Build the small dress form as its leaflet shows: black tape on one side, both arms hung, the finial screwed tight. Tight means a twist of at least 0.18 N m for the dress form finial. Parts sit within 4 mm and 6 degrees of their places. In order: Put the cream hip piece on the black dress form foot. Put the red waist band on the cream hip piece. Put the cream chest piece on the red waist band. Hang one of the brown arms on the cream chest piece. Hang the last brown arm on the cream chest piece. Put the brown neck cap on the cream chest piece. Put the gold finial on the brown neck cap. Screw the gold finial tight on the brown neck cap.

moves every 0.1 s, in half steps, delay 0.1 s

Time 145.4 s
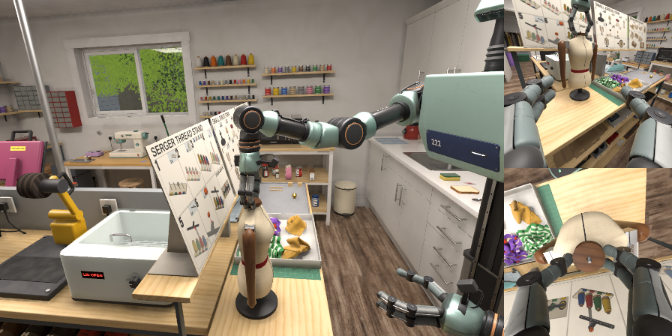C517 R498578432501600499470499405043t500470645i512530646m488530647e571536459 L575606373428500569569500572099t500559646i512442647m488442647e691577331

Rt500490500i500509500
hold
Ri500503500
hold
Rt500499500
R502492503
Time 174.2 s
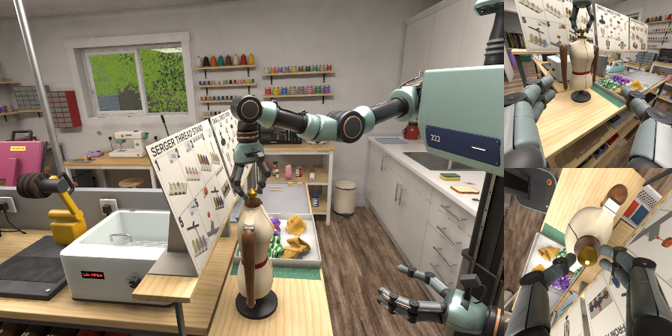C517 R497571432502600501416502446034t500474646i512525647m488525646e569531458 L575603372427500568568500573099t500559646i512442647m488442647e692573331

R505498504497398500500
R504498502497396500500
R504498502497398500500
R502498503497398500500
R504498505497398500500
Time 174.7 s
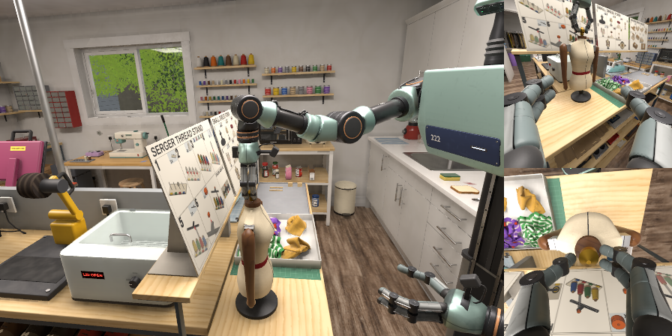C517 R497571432502600501497501400034t500474646i512525647m488525646e569531458 L575603372427500568568500573099t500559646i512442647m488442647e692573331

R504498505499398498500
R504498502499398498500
R504498502497398500500
R504498502497398500500
R502498503497396500500
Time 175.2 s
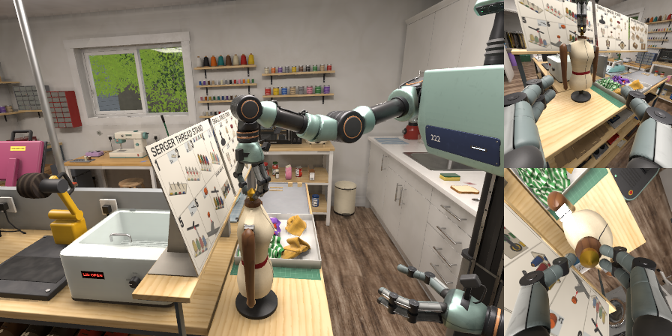C517 R497571432502600501581499442034t500474646i512525647m488525646e569531458 L575603372427500568568500573099t500559646i512442647m488442647e692573331

R502498503497398500500
R504498505497404500500
R505498504497440500500
hold
R502498503500496500500
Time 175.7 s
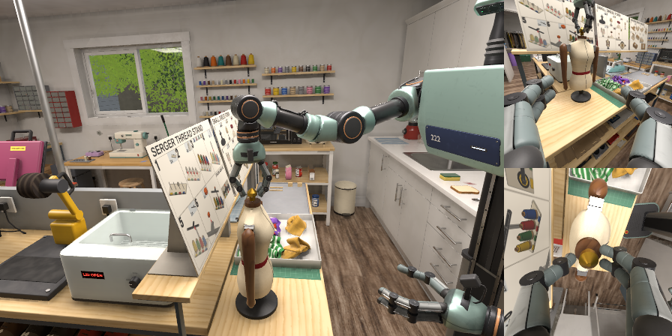C517 R497571432502600501599498512034t500474646i512525647m488525646e569531458 L575603372427500568568500573099t500559646i512442647m488442647e692573331

hold
hold
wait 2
R506498501t500505500i500495500m500495500
R507498500
R507500500500502500500t500505500i500495500
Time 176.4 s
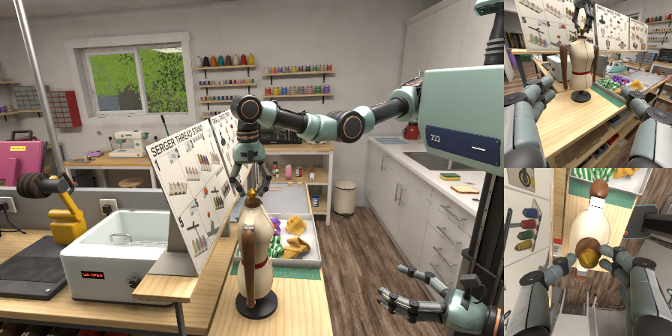C517 R497571432502600501599498513033t500475646i512524647m488524646e569531458 L575603372427500568568500573099t500559646i512442647m488442647e692573331

Rt500504499i500497499
R504498502t500510497i500493498m500494498
R502498503500506500500t500512495i500492497m500492497
R502498503500544500500i500492497m500492497
R502496503501582502500t500511496i500491497m500491497
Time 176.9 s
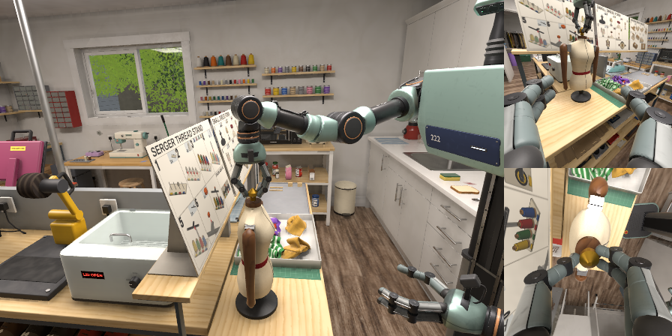C517 R498571431503600501599497510021t500481645i512519646m488519646e569531458 L575603372427500568568500573099t500559646i512442647m488442647e692573331

R504496502504598502500
R504496502503604500500t500512496i500490497m500490497
R505496504501606502500
R504496505501604502500
R504496502503602500500t500512496i500492498m500492498
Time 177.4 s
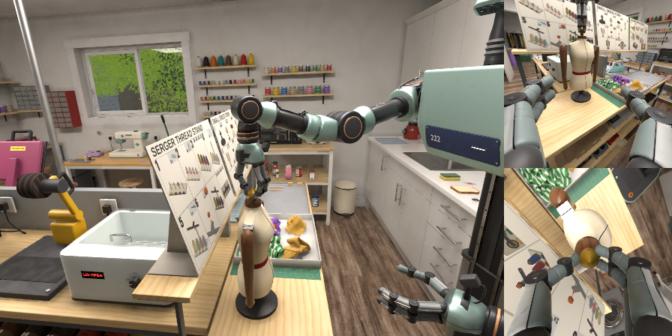C517 R498571431502600501571499429020t500481645i512518646m488518646e569532458 L575603372427500568568500573099t500559646i512442647m488442647e692573331

R504496502503604500500t500511496
R504498502503602500500m500493498
R504498502503604500500t500510497i500493498
R504498505504604502500t500509497i500494498m500494498
R504498505504602502500t500508497
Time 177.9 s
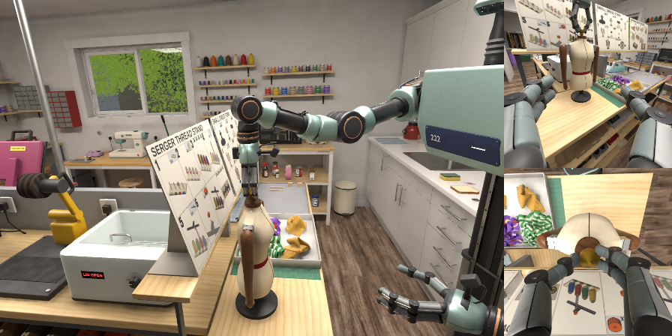C517 R498571431503600501481501402021t500481645i512518646m488518646e569531458 L575603372427500568568500573099t500559646i512442647m488442647e692573331

R504498502503602500500i500495499m500495499
R504498502501604502500t500507498i500496499m500496499
R502498503501604502500
R502498503503602500500
R502498503503604500500t500507498m500496499
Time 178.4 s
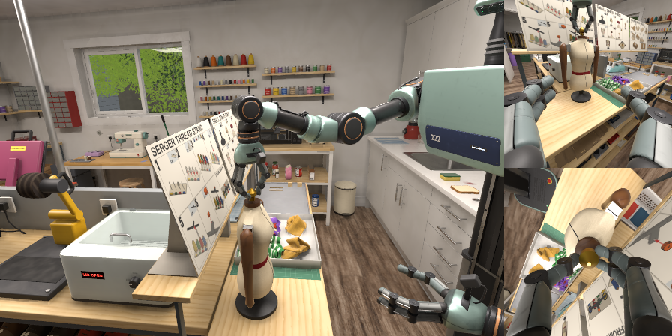C517 R498571431502600500408502460021t500480645i512518646m488519646e569532458 L575603372427500568568500573099t500559646i512442647m488442647e692573331

R504498502503606500500t500506498i500497499m500497499
R504498502503604500500
R502498503503602500500t500505498
R504498505501604502500
R504498505501602502500
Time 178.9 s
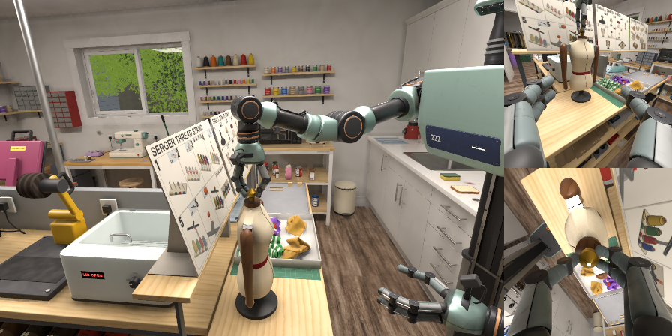C517 R498571431503600501416502554022t500480646i512518646m488519646e569531458 L575603372427500568568500573099t500559646i512442647m488442647e692573331

R502498503503604500500t500506498
R502498503503604500500t500507497i500496499m500496499
R504498502503604500500t500508497
R504498502503602500500i500495499m500495499
R502498503503604500500t500509497m500494498
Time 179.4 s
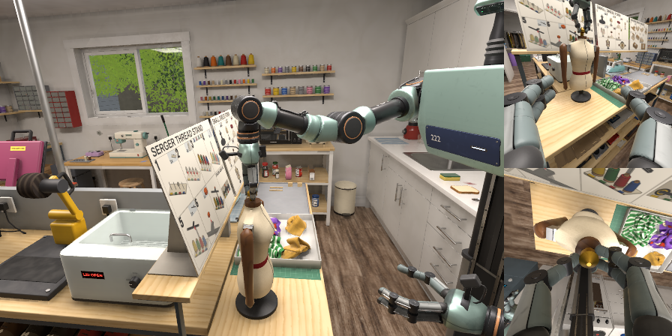C517 R498572431503600501497499600021t500480645i512518646m488519646e569531458 L575603372427500568568500573099t500559646i512442647m488442647e692573331

R504498505504606502500i500494498
R504498505504602502500
R504498502501596502500
R504498502500560500500
R505498504500520500500
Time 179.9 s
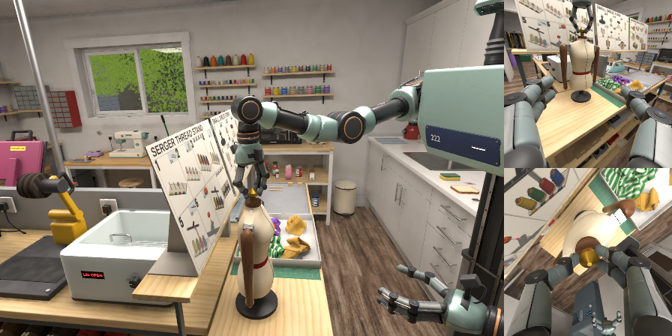C517 R498572431502600501580498560021t500481645i512518646m488519646e569532458 L575603372427500568568500573099t500559646i512442647m488442647e692573331

hold
R504498502500500500500
hold
hold
hold
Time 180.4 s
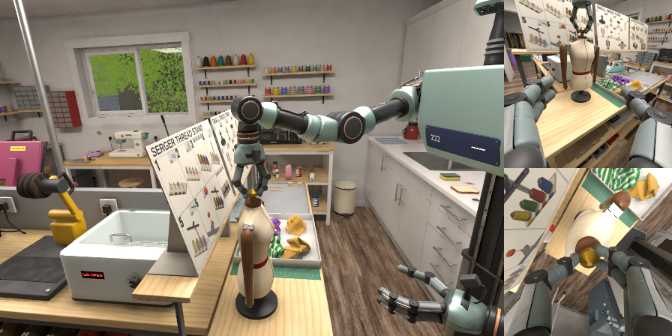C517 R498572431503600501585497553021t500481645i512518646m488519646e569531458 L575603372427500568568500573099t500559646i512442647m488442647e692573331

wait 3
R504496502
hold
hold
Rt500504499i500497499m500497499
Rt500499500i500499500m500499500
Rt500498500i500501500m500502500
R504498502500492500500t500497500i500503500m500503500
R504498502498456501500t500497500i500504500m500504500
R504498502497418500500t500497500i500504500
R504498505497402500500
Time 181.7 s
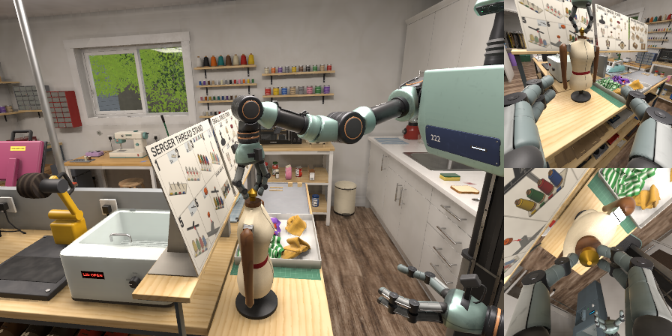C517 R498571431502600501571498571028t500477645i512522646m488522646e569532458 L575603372427500568568500573099t500559646i512442647m488442647e692573331

R504498505497400500500i500502500m500502500
R502500503497398500500t500499500i500502500
R502498503497398500500t500499500
R502498503497398500500m500501500
R504498505497396500500
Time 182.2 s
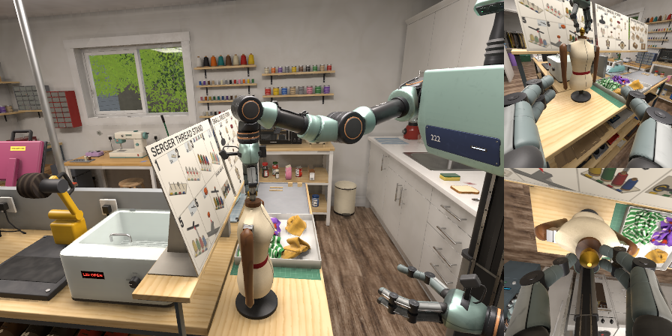C517 R498571431502600501482500598033t500474645i512525646m488524646e569532458 L575603372427500568568500573099t500559646i512442647m488442647e692573331

R505498504497398500500
R504498502497396500500
R504498502497398500500
R502498503497398500500
R502498503499396498500
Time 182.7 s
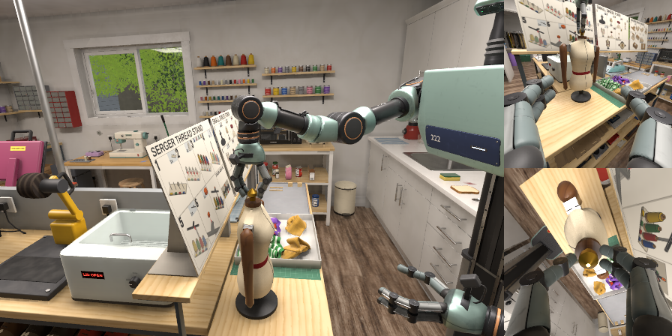C517 R498572431502600501409502541034t500474645i512525646m488525646e569532458 L575603372427500568568500573099t500559646i512442647m488442647e692573331

R502496503497396500500
R504498502497396500500
R504500505497398500500
R504498505497396500500
R504498505497398500500
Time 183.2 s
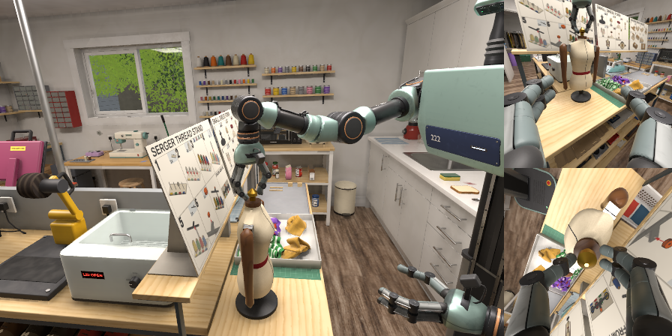C517 R498572431502600501415502447034t500474645i512525646m488525646e569531458 L575603372427500568568500573099t500559646i512442647m488442647e692573331

R504498502497396500500
R504498502499398498500
R504498502499396498500
R502498503497398500500
R502498503496396498500
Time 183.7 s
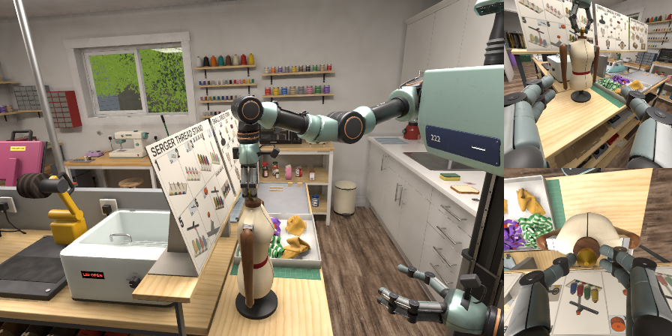C517 R498572431502600501496501400034t500474645i512525646m488525646e569531458 L575603372427500568568500573099t500559646i512442647m488442647e692573331

R504498505497396500500
R504496505497396500500
R504498502497398500500
R504498502497396500500
R504500502497396500500
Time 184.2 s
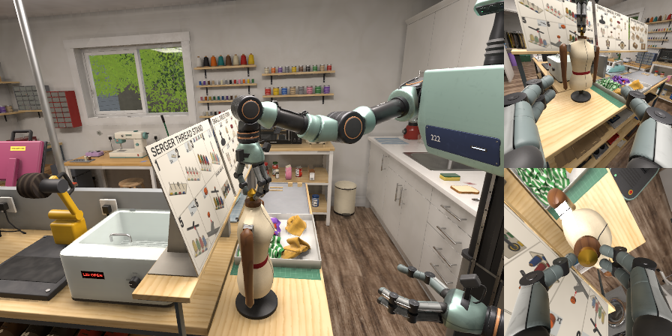C517 R498571431502600501581499441034t500474645i512525646m488525646e569531458 L575603372427500568568500573099t500559646i512442647m488442647e692573331

R502498503497396500500
R502496503497402500500
R502498503499442498500
R505498504500478500500
hold
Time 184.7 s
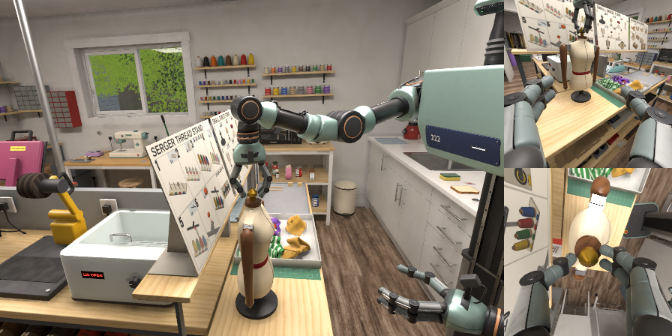C517 R498571431503600501599497512034t500474645i512525646m488525646e569531458 L575603372427500568568500573099t500559646i512442647m488442647e692573331

hold
R502498503t500504500i500496500m500496500
R501498504t500505500i500495500
Rt500505500m500496500
Rt500501500i500499500m500499500
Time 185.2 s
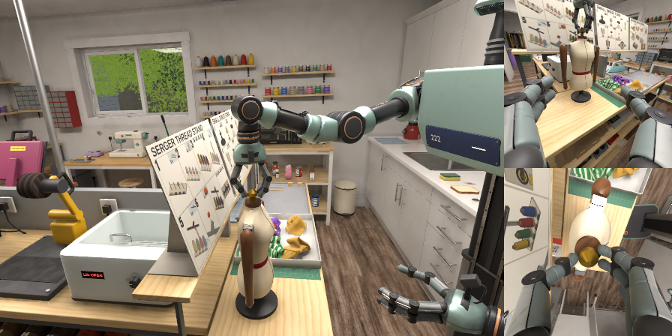C517 R498571431502600501599498513027t500478645i512521646m488522646e569531458 L575603372427500568568500573099t500559646i512442647m488442647e692573331

R504498502500502500500t500507498i500495499m500495499
R504498502500508500500t500514495i500490497m500490497
R504498502500544500500t500518492i500486495m500486495
R504498505501582502500t500515494m500489497
R504498505501600502500t500514495i500488496
